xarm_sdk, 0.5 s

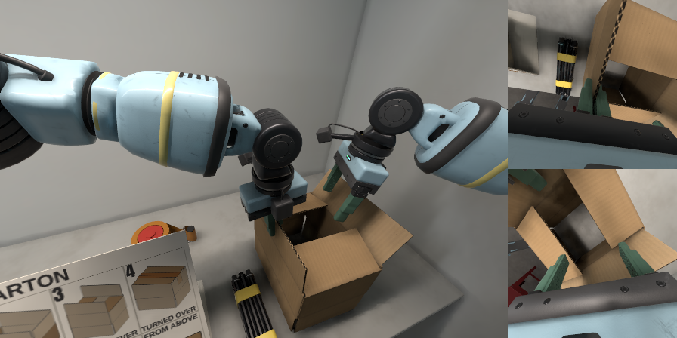R 508 -180 1062, 1 24 -97, 100 -6 -1, 84. L 453 -43 1035, 3 -8 -100, 35 -93 8, 3. Base. Head 0 34. Camera 186 0 1366, 83 0 -56, 0 -100 0
right.set_servo_cartesian([507.6, -180.3, 1062.2, -179.6, -14.0, 86.7])
right.set_gripper_position(650)
left.set_servo_cartesian([453.1, -42.6, 1034.7, 175.3, 0.1, 20.6])
left.set_gripper_position(20)
base.move(0.0, 0.0, 0.0)
head.move(-0.1, 34.3)

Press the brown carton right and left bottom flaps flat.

right.set_servo_cartesian([494.5, -182.5, 1057.1, -179.6, -17.3, 105.1])
right.set_gripper_position(847)
left.set_servo_cartesian([453.1, -42.6, 1034.8, 175.1, 0.2, 20.6])
left.set_gripper_position(0)
base.move(-0.1, 0.1, 0.0)
head.move(-0.1, 34.4)
